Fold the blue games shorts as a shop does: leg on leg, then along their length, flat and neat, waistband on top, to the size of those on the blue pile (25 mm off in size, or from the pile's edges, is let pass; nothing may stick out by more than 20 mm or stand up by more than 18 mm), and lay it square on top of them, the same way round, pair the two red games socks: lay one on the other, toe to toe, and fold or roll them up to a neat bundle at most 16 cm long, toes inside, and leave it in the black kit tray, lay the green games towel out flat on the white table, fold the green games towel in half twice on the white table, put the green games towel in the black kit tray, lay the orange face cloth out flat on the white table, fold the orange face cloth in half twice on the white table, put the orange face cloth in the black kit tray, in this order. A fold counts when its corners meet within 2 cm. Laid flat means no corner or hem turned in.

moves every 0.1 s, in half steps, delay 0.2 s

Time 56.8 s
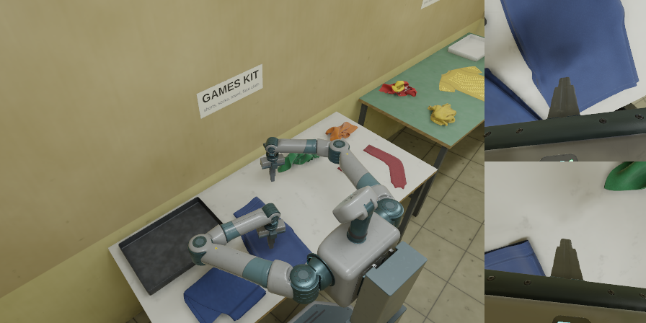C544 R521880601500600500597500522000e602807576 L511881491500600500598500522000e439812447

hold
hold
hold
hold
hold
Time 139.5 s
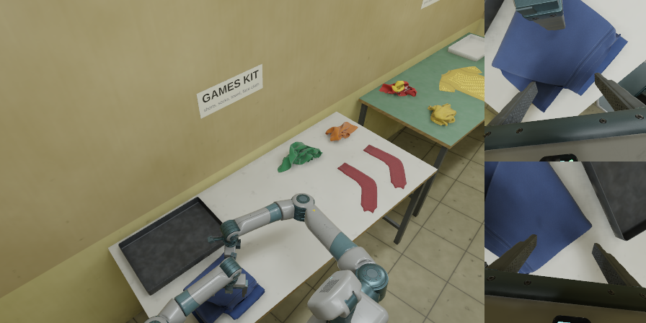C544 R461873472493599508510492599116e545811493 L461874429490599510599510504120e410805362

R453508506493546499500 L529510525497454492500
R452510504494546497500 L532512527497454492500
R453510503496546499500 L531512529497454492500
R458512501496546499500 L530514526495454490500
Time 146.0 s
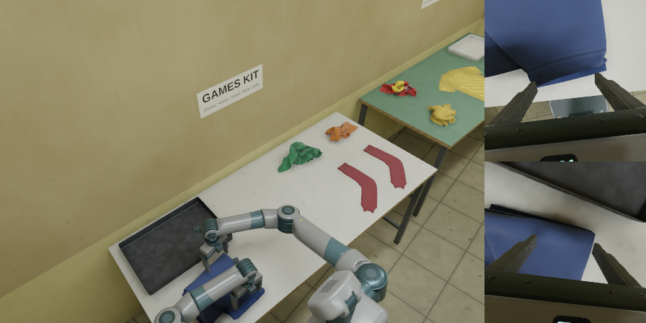C544 R447880475500600501563500578116e530816484 L480883427495600505580501560120e417816373

R600450545499464499500 L494452428509530514500e479454467
R583462534499472499500 L495462441506522511500
R560476524499480499500 L497474456504514507500
R534488513 L499486475502508504500
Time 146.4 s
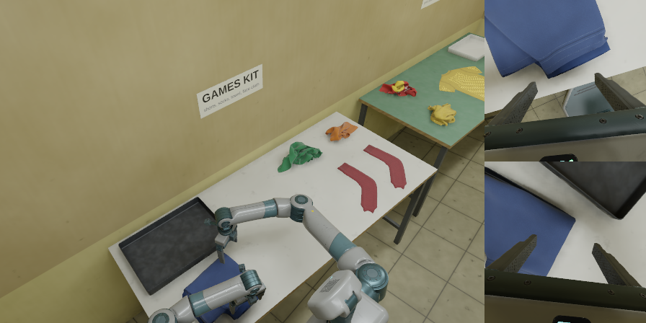C544 R464870483499600501541500591116e548810495 L479873415487598514590506543120e412806368

L500494486
hold
hold
hold
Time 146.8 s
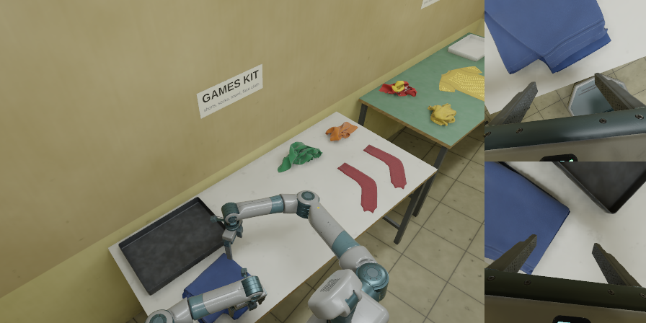C544 R468869485500600500537500593116e552809497 L479872412486598515591507540120e412804366

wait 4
L503500497
hold
hold
hold
R504498496 L496498499500504500460
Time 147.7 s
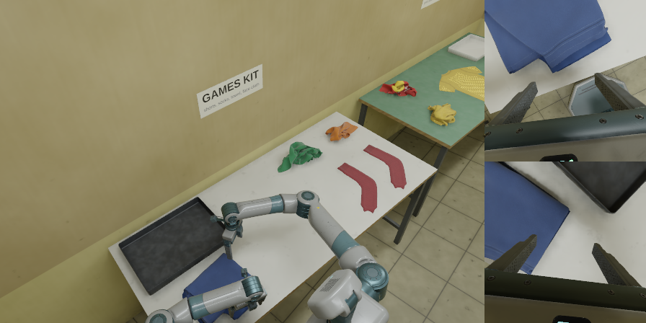C544 R468869485500600500537500593116e552809497 L479872411486598515591507540120e412805366

R507498490500502500500 L487498496499508501460
R514498483500506500500 L471498492497518500460
R518498473500508500500 L456500489494526500483
R522500465500512500500 L443500488494534500500
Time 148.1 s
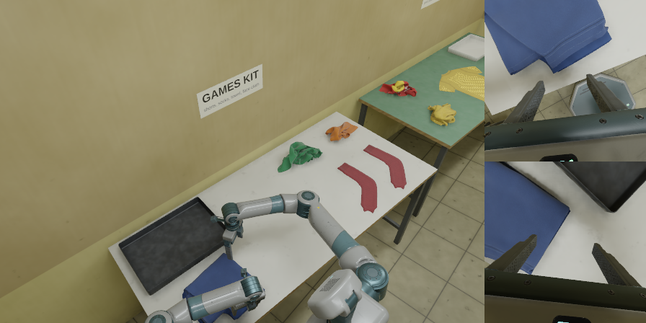C544 R469869484500600500538500593116e552809497 L478872411486598515593507537078e411804366

R524502457500514500500 L435500488492538500500
R525502453500514500500 L430502489492542500500
R527504451500514500500 L430502492492544500500
R525504450500514500500 L433502495492544500500
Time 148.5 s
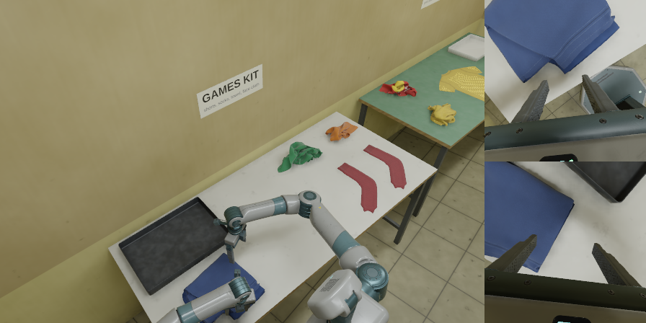C544 R472869478500600500544500590116e554810498 L468872409489599513598508518070e406803355

R524506448500514500500 L436504498492544500500
R524506446499514499500 L438504502492544503500
R524506446499514499500 L439506503492542503500
R522506441499514499500 L444504507490544502500
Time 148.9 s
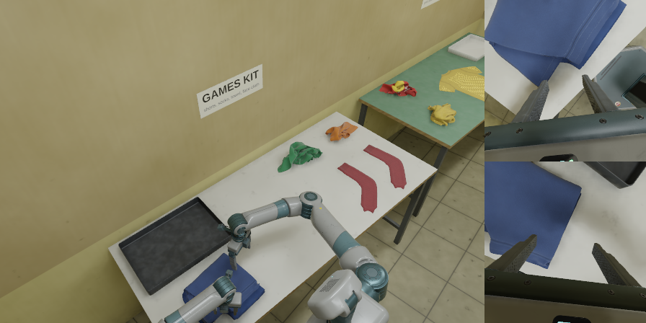C544 R476870470500600501551499586116e556812498 L456873409493599510599508492070e403802343

R519508436500514500500 L447506510492544500500
R512512423500516500500e476512488 L447508516493542499500
R507514411500516500500e464514483 L447514519493542499500
R500518401497516500500e454518476 L444520524494540497500e500502500
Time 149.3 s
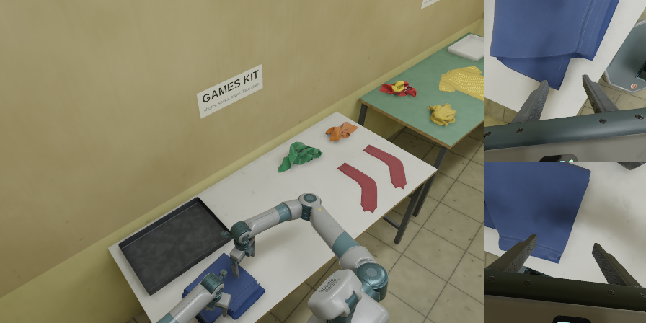C544 R479872458500600501560499580116e554815497 L445874411495600506593507463070e401801337

R496522400497516500500 L444526527494542497500
R493526408499516499500 L448530528494540497500
R493528420500516500500 L456536527494540497500
R496530444500514500500 L469540518494536497500
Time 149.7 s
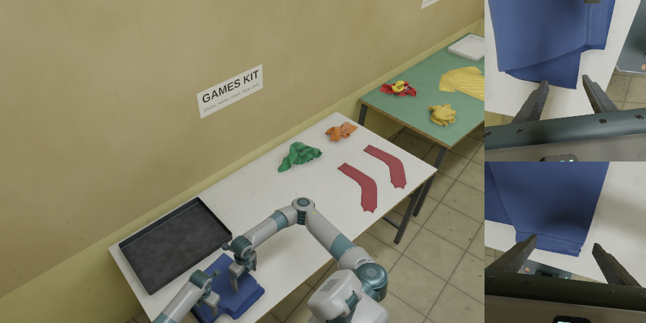C544 R478876442500600500567500574116e546818493 L436878415498600503581503442070e401802337

R499534463499512501500 L483544512496530499500
R501544482499508501500 L495548506
R503552491 L500552503
R501556499 L503554500
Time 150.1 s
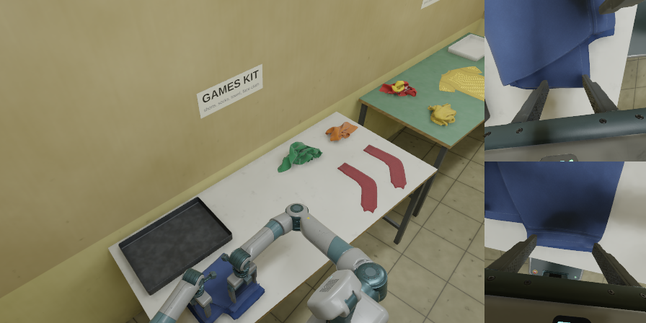C544 R477881435500600500572500569116e541821489 L431885418500600500570500429070e402805339

R503554500 L501552499
R503544500 L501542499500500500500
R503530500 L501528499
R501518501 L501526499500500500500
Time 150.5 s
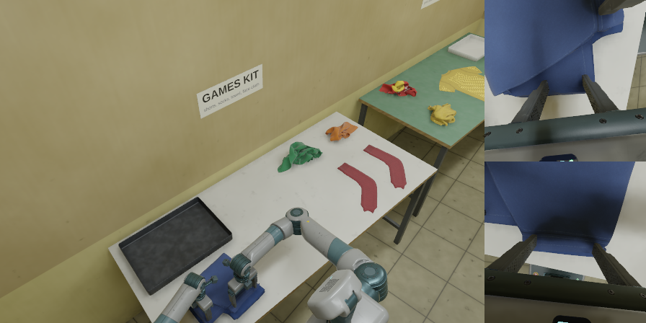C544 R477890434500600500573500568116e542827488 L432894418500600500569500427070e402810340

hold
hold
hold
R503506500 L501518499
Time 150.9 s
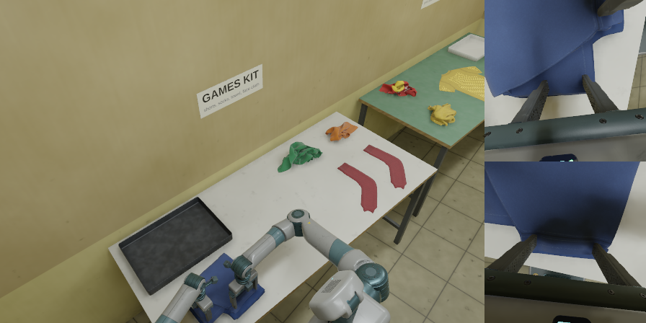C544 R478893434499600500573501569116e543830488 L432894418500600500568500427070e403811340

R504506498 L501510499
R507506496
R508506494 L501510499
R512506490
R515506487
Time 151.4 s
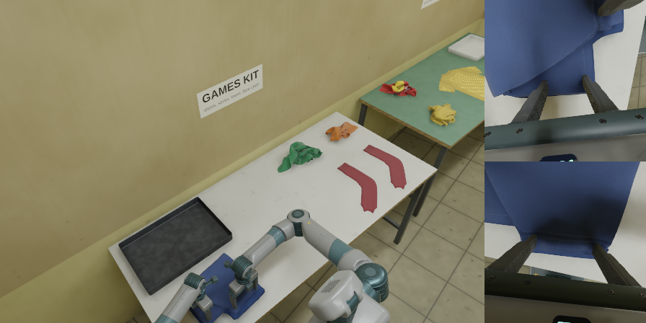C544 R478893434499600500573501568116e543830488 L432894418500600500568500427070e403811340

R518506484
R519506482
hold
hold
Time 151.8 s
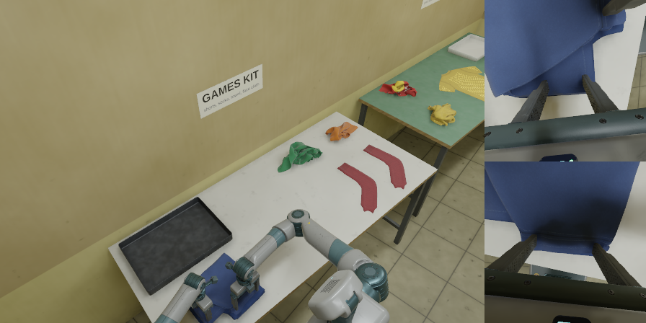C544 R479893432498600500573501568116e544830488 L432894418500600500568500427070e402811340

R507504496
hold
hold
R506504497 L501502499500498500540
L501494499500498500540
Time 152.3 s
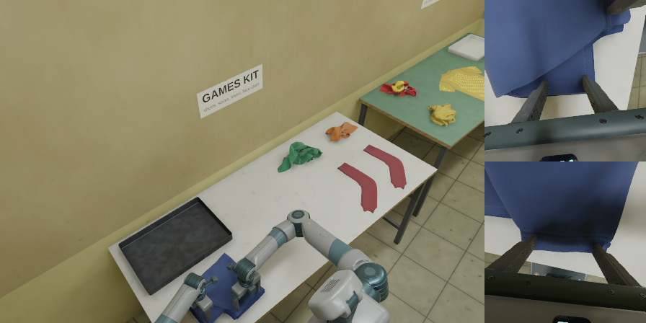C544 R480893431498600500573501568116e544831488 L432894418500600500568500427070e402811340

L500476500500494500532e499484501
L503458500500492500500e499474504
L500442503501490501500
L500440506500488500500
